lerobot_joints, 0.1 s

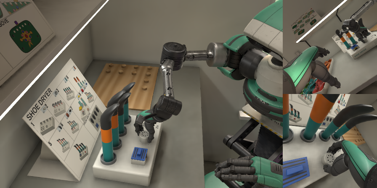R joints 112 23 -97 81 72 -115 138, 591 -148 78, 0 0 -100, 9 -100 0, 38, tips 15 20 124, 24 73 125, 6 72 125, -10 43 55, -22 42 51. L joints 34 45 12 114 93 -66 -29, 553 246 201, 41 -46 -79, -52 59 -62, 96, tips 15 12 123, 21 -106 124, 4 -106 125, -13 -107 122, -28 -104 102. Torso joints 139. Base. Camera 1035 565 806, -43 -72 -54, -86 51 1
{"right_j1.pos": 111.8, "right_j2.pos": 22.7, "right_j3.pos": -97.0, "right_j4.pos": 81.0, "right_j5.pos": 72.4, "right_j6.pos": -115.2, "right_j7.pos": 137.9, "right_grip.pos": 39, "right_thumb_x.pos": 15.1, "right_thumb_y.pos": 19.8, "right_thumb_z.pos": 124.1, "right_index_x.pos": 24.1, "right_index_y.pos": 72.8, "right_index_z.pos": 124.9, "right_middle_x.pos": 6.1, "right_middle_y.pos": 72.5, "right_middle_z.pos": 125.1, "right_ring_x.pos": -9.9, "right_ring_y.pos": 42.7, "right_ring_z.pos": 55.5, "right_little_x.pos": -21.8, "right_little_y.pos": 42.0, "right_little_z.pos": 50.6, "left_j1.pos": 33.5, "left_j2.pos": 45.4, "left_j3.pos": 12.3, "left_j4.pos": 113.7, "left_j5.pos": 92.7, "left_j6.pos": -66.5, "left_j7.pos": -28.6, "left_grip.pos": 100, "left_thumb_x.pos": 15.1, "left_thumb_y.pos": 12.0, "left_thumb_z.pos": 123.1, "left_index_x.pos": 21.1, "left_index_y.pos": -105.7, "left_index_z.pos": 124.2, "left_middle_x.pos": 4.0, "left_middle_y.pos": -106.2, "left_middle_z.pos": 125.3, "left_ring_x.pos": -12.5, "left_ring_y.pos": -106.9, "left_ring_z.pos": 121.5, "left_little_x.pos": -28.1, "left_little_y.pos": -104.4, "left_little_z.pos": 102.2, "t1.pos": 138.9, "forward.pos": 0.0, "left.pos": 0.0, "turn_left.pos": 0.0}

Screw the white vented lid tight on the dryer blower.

{"right_j1.pos": 111.7, "right_j2.pos": 22.8, "right_j3.pos": -97.1, "right_j4.pos": 80.9, "right_j5.pos": 72.3, "right_j6.pos": -115.0, "right_j7.pos": 137.7, "right_grip.pos": 24, "right_thumb_x.pos": 17.1, "right_thumb_y.pos": 29.8, "right_thumb_z.pos": 123.1, "right_index_x.pos": 23.4, "right_index_y.pos": 67.8, "right_index_z.pos": 124.1, "right_middle_x.pos": 6.1, "right_middle_y.pos": 68.5, "right_middle_z.pos": 124.1, "right_ring_x.pos": -10.0, "right_ring_y.pos": 43.0, "right_ring_z.pos": 55.2, "right_little_x.pos": -21.4, "right_little_y.pos": 42.0, "right_little_z.pos": 50.6, "left_j1.pos": 33.6, "left_j2.pos": 45.4, "left_j3.pos": 12.2, "left_j4.pos": 113.6, "left_j5.pos": 92.7, "left_j6.pos": -66.5, "left_j7.pos": -28.6, "left_grip.pos": 100, "left_thumb_x.pos": 15.0, "left_thumb_y.pos": 12.0, "left_thumb_z.pos": 123.1, "left_index_x.pos": 21.1, "left_index_y.pos": -105.7, "left_index_z.pos": 124.2, "left_middle_x.pos": 4.0, "left_middle_y.pos": -106.2, "left_middle_z.pos": 125.3, "left_ring_x.pos": -12.6, "left_ring_y.pos": -106.9, "left_ring_z.pos": 121.5, "left_little_x.pos": -28.1, "left_little_y.pos": -104.4, "left_little_z.pos": 102.2, "t1.pos": 138.8, "forward.pos": 0.0, "left.pos": -0.1, "turn_left.pos": 0.0}
